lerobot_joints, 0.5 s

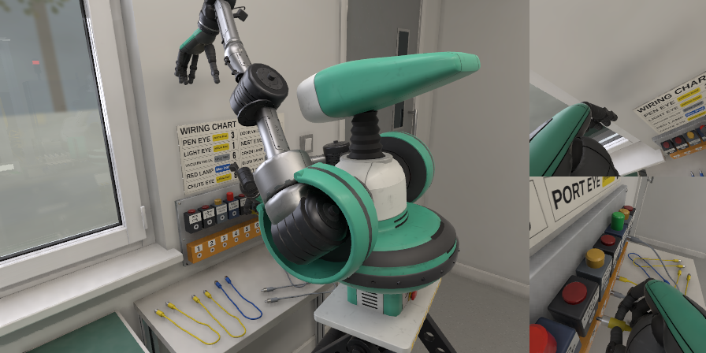R joints 88 40 -94 97 -127 105 -13, 548 -237 194, 45 0 -89, -21 -97 -10, 2, tips 17 34 106, 19 56 109, 7 45 63, -10 43 56, -22 42 51. L joints 142 -16 -85 10 -91 100 -154, 515 -20 690, 3 0 -100, -100 0 -3, 96, tips 15 12 123, 21 -106 124, 4 -106 125, -13 -107 122, -28 -104 102. Torso joints 319. Base. Camera -227 649 666, 60 -75 -27, -79 -61 -5
{"right_j1.pos": 88.1, "right_j2.pos": 40.2, "right_j3.pos": -94.5, "right_j4.pos": 96.5, "right_j5.pos": -127.1, "right_j6.pos": 105.3, "right_j7.pos": -13.1, "right_grip.pos": 2, "right_thumb_x.pos": 17.2, "right_thumb_y.pos": 34.0, "right_thumb_z.pos": 106.5, "right_index_x.pos": 19.1, "right_index_y.pos": 56.3, "right_index_z.pos": 108.5, "right_middle_x.pos": 6.6, "right_middle_y.pos": 45.2, "right_middle_z.pos": 62.8, "right_ring_x.pos": -10.1, "right_ring_y.pos": 42.6, "right_ring_z.pos": 55.8, "right_little_x.pos": -21.7, "right_little_y.pos": 41.7, "right_little_z.pos": 51.0, "left_j1.pos": 142.1, "left_j2.pos": -15.8, "left_j3.pos": -84.8, "left_j4.pos": 10.2, "left_j5.pos": -90.5, "left_j6.pos": 99.8, "left_j7.pos": -153.7, "left_grip.pos": 100, "left_thumb_x.pos": 15.0, "left_thumb_y.pos": 12.0, "left_thumb_z.pos": 123.1, "left_index_x.pos": 21.1, "left_index_y.pos": -105.6, "left_index_z.pos": 124.2, "left_middle_x.pos": 4.0, "left_middle_y.pos": -106.2, "left_middle_z.pos": 125.3, "left_ring_x.pos": -12.6, "left_ring_y.pos": -106.9, "left_ring_z.pos": 121.5, "left_little_x.pos": -28.2, "left_little_y.pos": -104.4, "left_little_z.pos": 102.2, "t1.pos": 318.7, "forward.pos": 0.0, "left.pos": 0.0, "turn_left.pos": 0.0}

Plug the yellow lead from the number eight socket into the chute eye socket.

{"right_j1.pos": 88.2, "right_j2.pos": 39.4, "right_j3.pos": -94.5, "right_j4.pos": 94.7, "right_j5.pos": -127.1, "right_j6.pos": 105.0, "right_j7.pos": -14.0, "right_grip.pos": 0, "right_thumb_x.pos": 21.2, "right_thumb_y.pos": 52.0, "right_thumb_z.pos": 96.5, "right_index_x.pos": 21.8, "right_index_y.pos": 39.5, "right_index_z.pos": 97.6, "right_middle_x.pos": 6.7, "right_middle_y.pos": 45.2, "right_middle_z.pos": 62.9, "right_ring_x.pos": -10.3, "right_ring_y.pos": 42.9, "right_ring_z.pos": 55.5, "right_little_x.pos": -21.1, "right_little_y.pos": 41.3, "right_little_z.pos": 51.3, "left_j1.pos": 142.1, "left_j2.pos": -15.8, "left_j3.pos": -84.8, "left_j4.pos": 10.2, "left_j5.pos": -90.5, "left_j6.pos": 99.8, "left_j7.pos": -153.7, "left_grip.pos": 100, "left_thumb_x.pos": 15.0, "left_thumb_y.pos": 12.0, "left_thumb_z.pos": 123.1, "left_index_x.pos": 21.1, "left_index_y.pos": -105.6, "left_index_z.pos": 124.2, "left_middle_x.pos": 3.9, "left_middle_y.pos": -106.2, "left_middle_z.pos": 125.3, "left_ring_x.pos": -12.6, "left_ring_y.pos": -106.9, "left_ring_z.pos": 121.5, "left_little_x.pos": -28.2, "left_little_y.pos": -104.4, "left_little_z.pos": 102.2, "t1.pos": 318.7, "forward.pos": 0.1, "left.pos": 0.0, "turn_left.pos": 0.0}
